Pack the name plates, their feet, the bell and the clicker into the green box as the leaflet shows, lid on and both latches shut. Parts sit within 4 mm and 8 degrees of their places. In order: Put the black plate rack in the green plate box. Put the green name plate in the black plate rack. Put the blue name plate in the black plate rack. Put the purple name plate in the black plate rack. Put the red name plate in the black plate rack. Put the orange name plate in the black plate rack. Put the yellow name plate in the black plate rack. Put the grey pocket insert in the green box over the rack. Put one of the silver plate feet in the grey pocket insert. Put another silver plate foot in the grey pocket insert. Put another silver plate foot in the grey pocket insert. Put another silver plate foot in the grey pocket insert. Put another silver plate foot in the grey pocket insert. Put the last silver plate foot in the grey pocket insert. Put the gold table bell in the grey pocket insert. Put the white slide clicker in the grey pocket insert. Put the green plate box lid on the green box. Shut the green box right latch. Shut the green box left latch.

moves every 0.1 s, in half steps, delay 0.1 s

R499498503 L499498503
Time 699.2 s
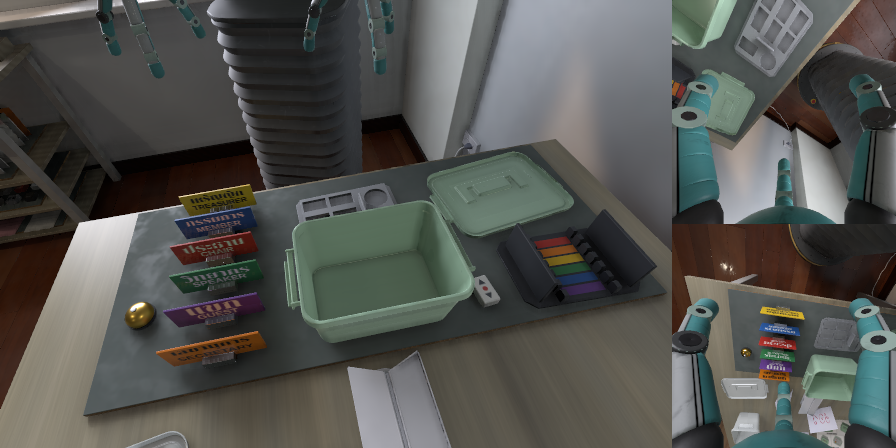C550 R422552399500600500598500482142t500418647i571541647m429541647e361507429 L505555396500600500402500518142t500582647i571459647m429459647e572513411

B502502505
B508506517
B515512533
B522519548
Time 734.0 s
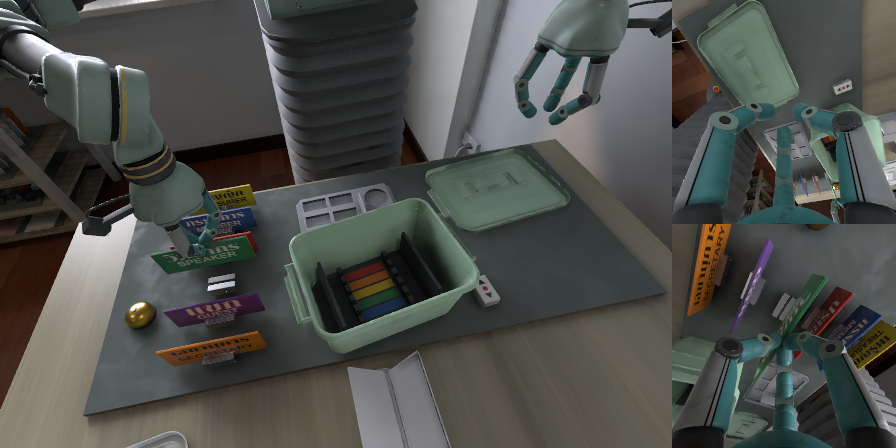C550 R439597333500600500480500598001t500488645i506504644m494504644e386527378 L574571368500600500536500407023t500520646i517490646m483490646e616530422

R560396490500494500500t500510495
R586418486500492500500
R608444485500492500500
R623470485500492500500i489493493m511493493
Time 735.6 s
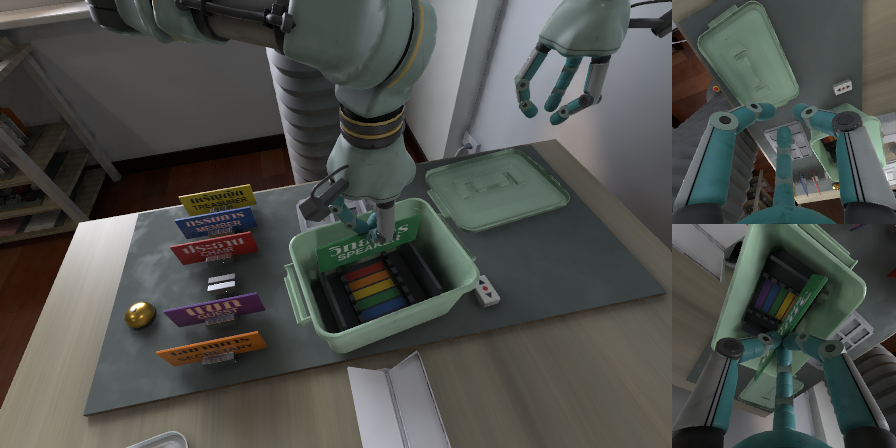C550 R507585325499600500465500594001t500489646i506504644m494504644e444519360 L574571368500600500536500407023t500520646i517490646m483490646e616530422

R511566501t500507497i493495496m507495496
R503552501i494496496m507496496
R501534502t500506497m506496496
Ri495496497m505496497
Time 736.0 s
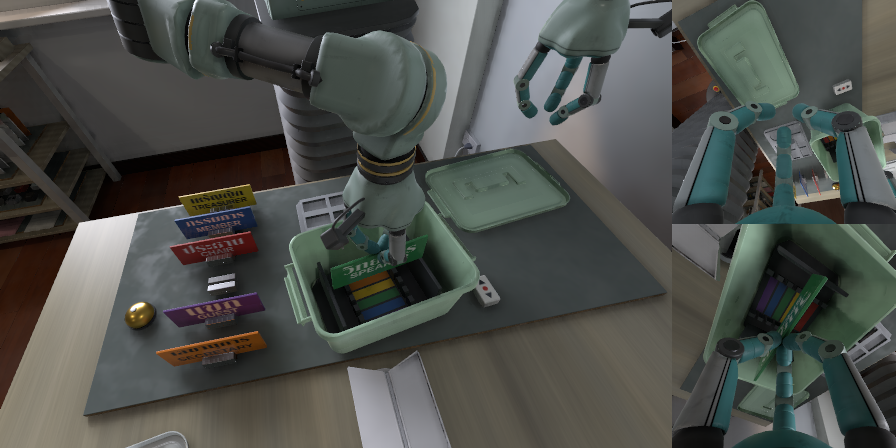C550 R509596324500600500465500594001t500488646i506504644m494504644e449527360 L574571368500600500536500407023t500520646i517490646m483490646e616530422

Rt500505497i496497497m504497497
hold
Rt500504498i496497498m504497498
Rt500506498i494496497m506496497
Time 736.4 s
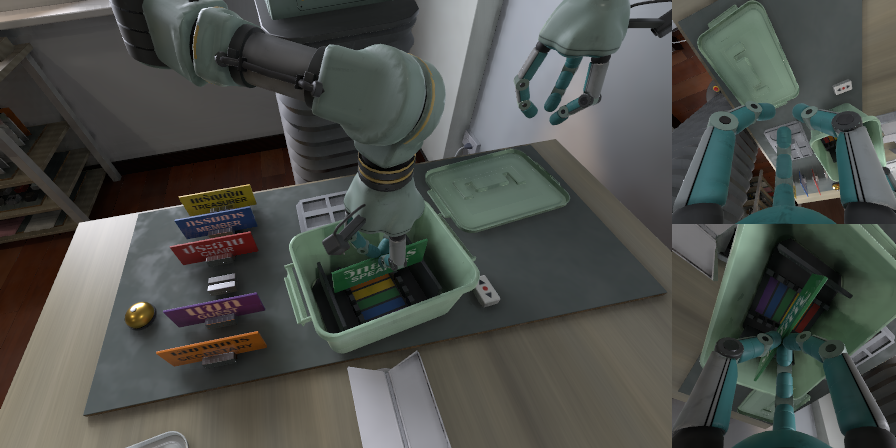C550 R509598324500600500465500594002t500488646i506504644m494504644e449528360 L574571368500600500536500407023t500520646i517490646m483490646e617530422

Rt500508496i492495495m508495495
hold
R496496501t500507497i493495496m507495496
R494496502t500506497i494496497m506496497
Ri495496497m505496497
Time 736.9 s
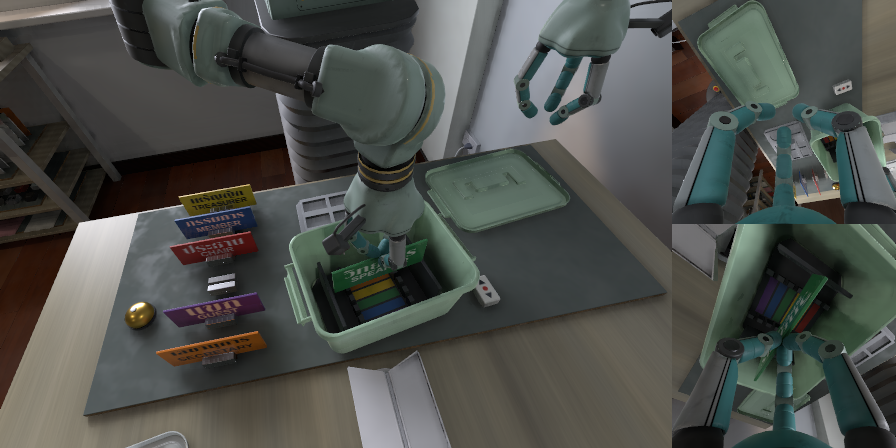C550 R509598324500600500465500594001t500488646i506504645m494504645e449528360 L574571368500600500536500407023t500520646i517490646m483490646e617530422

Rt500505498i496497498m504497498
Rt500504498i497498498m503498498
Rt500503499i498498499m502498499
Ri499499499m501499499
R499498503t500502499i500499500m500499500
R500502506500498500500t500502499
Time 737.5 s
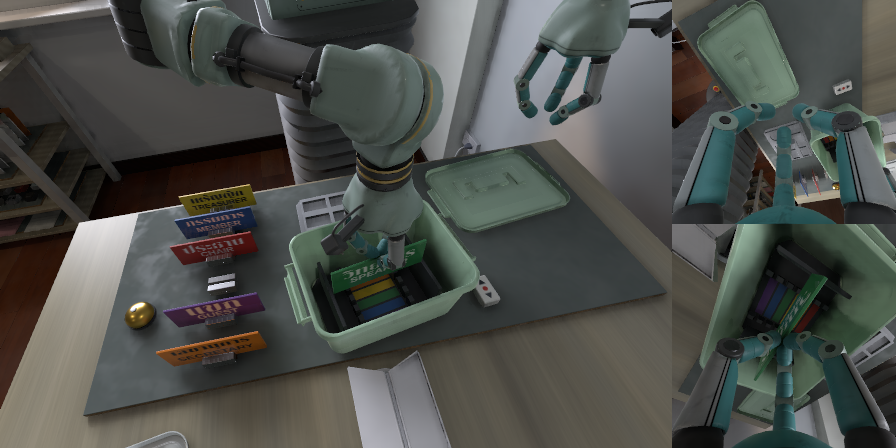C550 R509597324500600500465500594002t500488646i506504645m494504645e449528360 L574571368500600500536500407023t500520646i517490646m483490646e617530422

R502510508t500501499i500499500m500499500
R502520508
R502530506i501500500m499500500
R499540504i500499500m500499500
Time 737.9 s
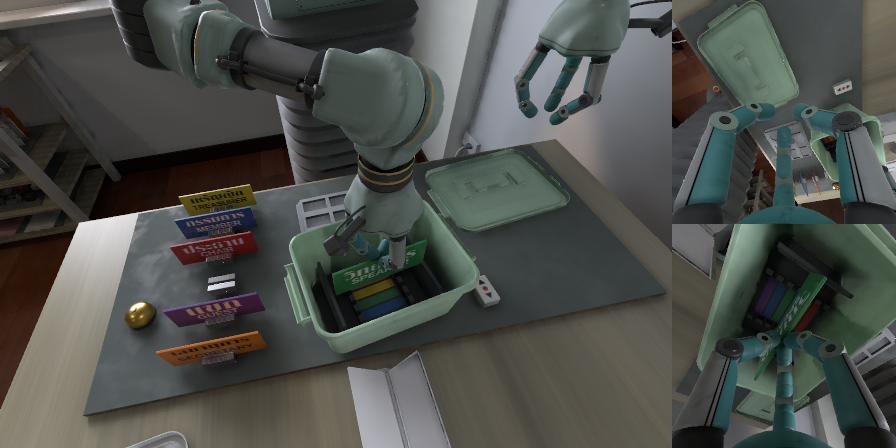C550 R510599325500600500464500593004t500487646i507505646m493505646e449529360 L574571368500600500536500407023t500520646i517490646m483490646e617530422

R499548504t500504499i498498499m502498499
R499548504t500505498i496497497m504497497
R499546504
R499536504i497498498m503498498
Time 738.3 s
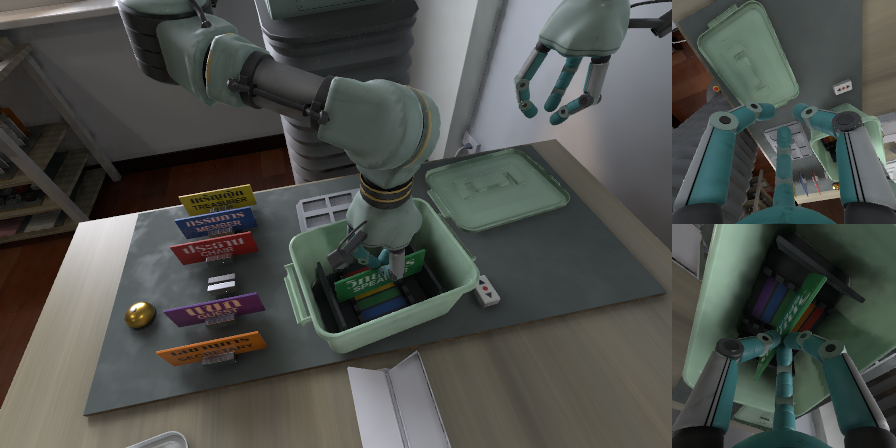C550 R510606325500600500464500593003t500488646i507505646m493505645e450534361 L574571368500600500536500407023t500520646i517490646m483490646e617530422

R497530505t500503499i498499500m502499500
R497526503t500504498i497498499m503498499
R497524503
R497522503t500503499
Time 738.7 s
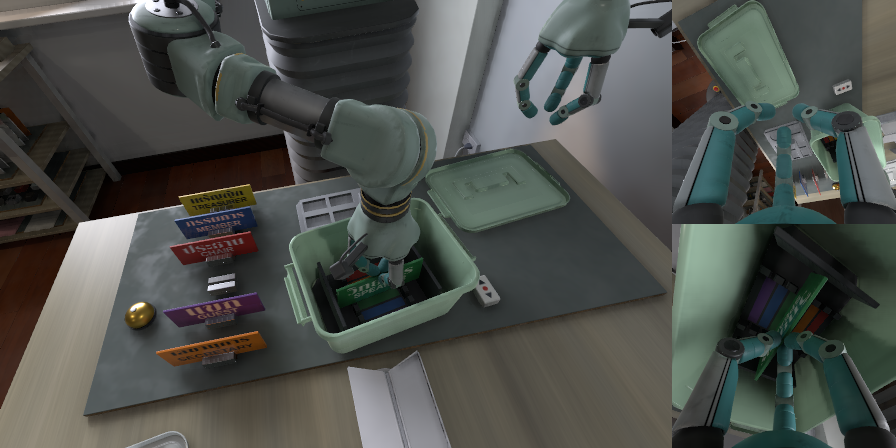C550 R510612325500600500464500593003t500488646i507505646m493505646e451537361 L574571368500600500536500407023t500520646i517490646m483490646e617530422

R498518501t500502499i499498499m501498499
R498510501i500499499m501499499
Rt500501500i500499500m500499500
R497500503
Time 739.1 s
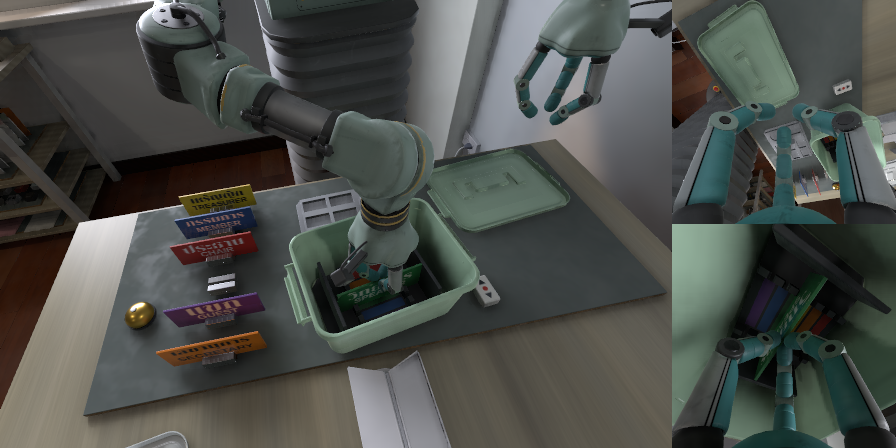C550 R510616325500600500464500593003t500488646i507505646m493505646e451540361 L574571368500600500536500407023t500520646i517490646m483490646e617530422

Ri500499500m499499500
hold
hold
Rt500501500i501500500m500499500
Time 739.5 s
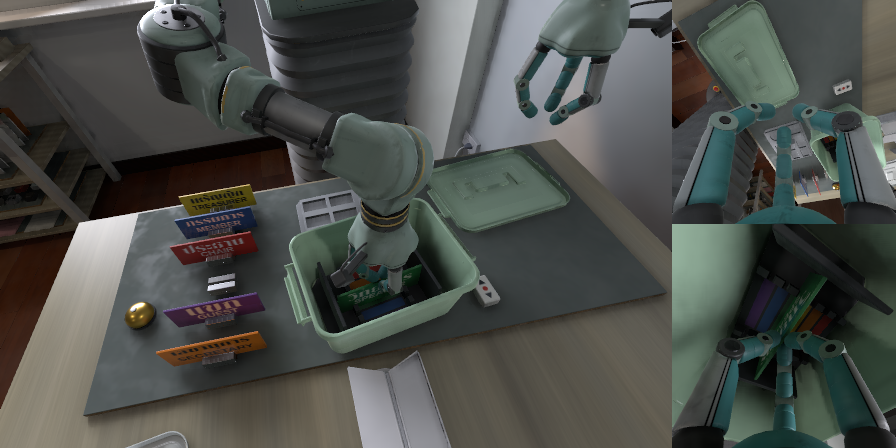C550 R510616325500600500464500593005t500487647i507505646m492505646e451540361 L574571368500600500536500407023t500520646i517490646m483490646e617530422

Rt500500499i500500501m501500500
Rt500498500i501501500m499501500
Rt500497500i503501500m497502500
Rt500496500i504502499m496502500
Rt500493500i508505500m492504500
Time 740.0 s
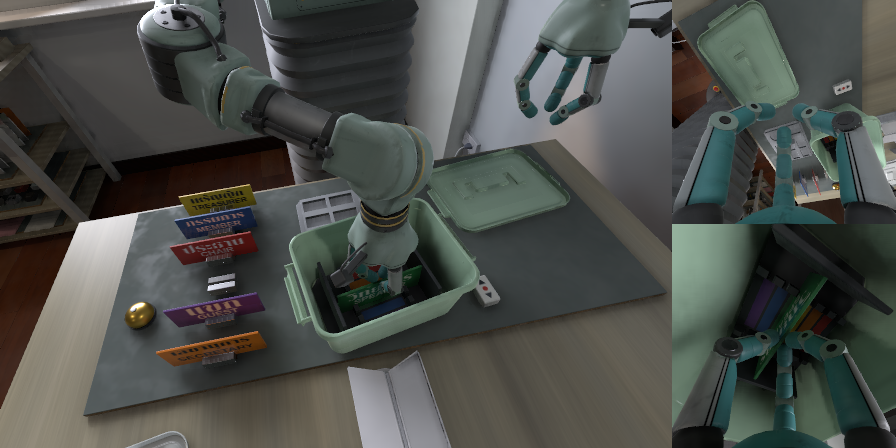C550 R510616325500600500464500593008t500485647i509506646m491506646e451540361 L574571368500600500536500407023t500520646i517490646m483490646e617530422

Rt500492500i510505501m490505501
Rt500494500
hold
hold
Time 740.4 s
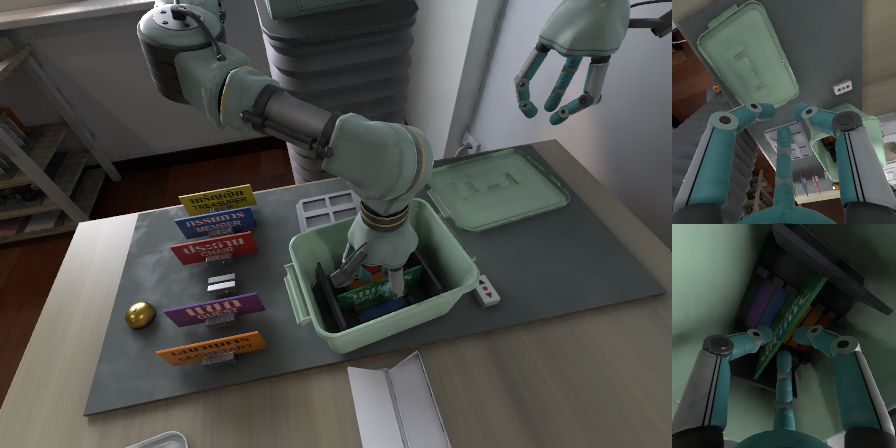C550 R510616325500600500464500593028t500477647i518511647m482511647e451540361 L574571368500600500536500407023t500520646i517490646m483490646e617530422

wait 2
R497488503
R497478503
R496458501
R496438501
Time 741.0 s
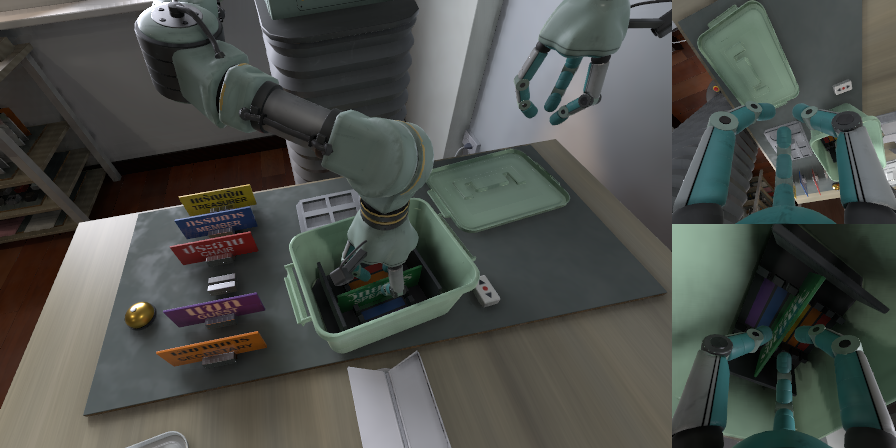C550 R510614325500600500464500593030t500476647i520511647m480512647e451539361 L574571368500600500536500407023t500520646i517490646m483490646e617530422

R497414499
R494398502
R474394512
R448404529500502500500
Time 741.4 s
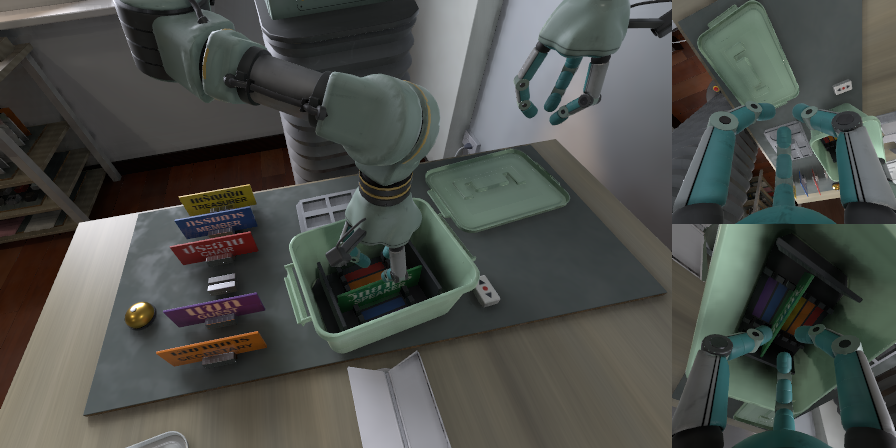C550 R509602325500600499464500593030t500476647i520511647m480512647e449532361 L574571368500600500536500407023t500520646i517490646m483490646e617530422

R417434544500504500500
R394464556502506499500
R382488564502508499500
R376500568502508499500
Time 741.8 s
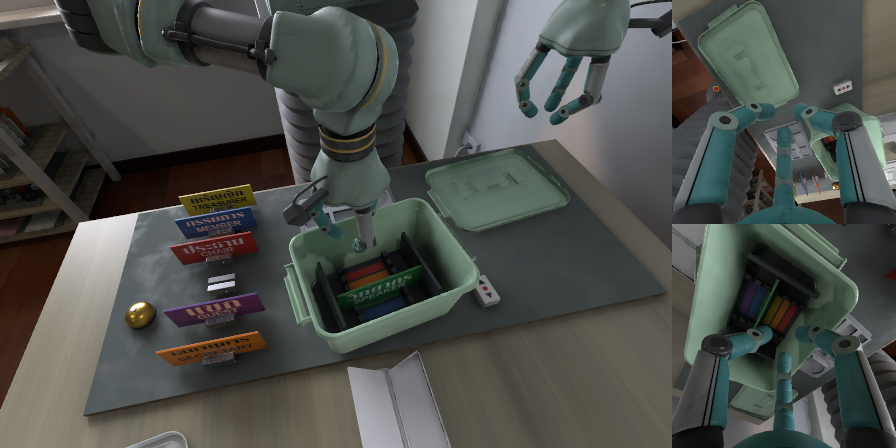C550 R497592331500600499466501594030t500476647i520511647m480512647e436524360 L574571368500600500536500407023t500520646i517490646m483490646e617530422

R377502569502508499500
R377504569502508499500
R377504569503508501500
R377504569501508502500
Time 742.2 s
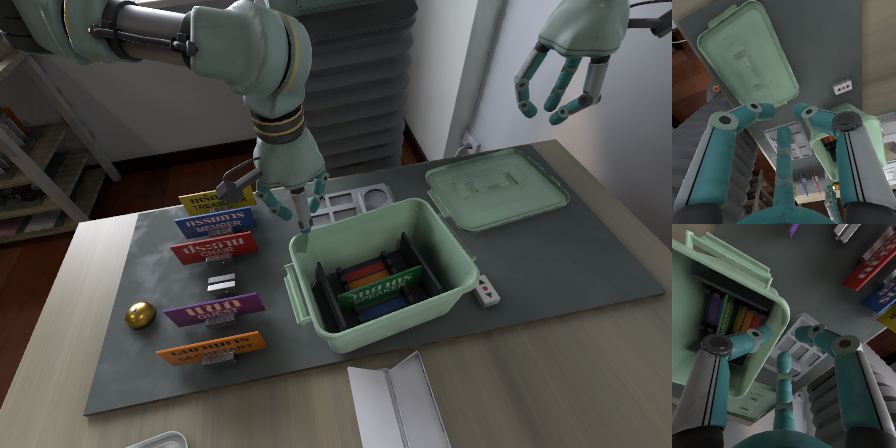C550 R478592341501600499470501595030t500476647i520511647m480512647e414524364 L574571368500600500536500407023t500520646i517490646m483490646e617530422

R376506568501508502500
R378506565500508500500
R378506565502508499500
R380506564502508499500
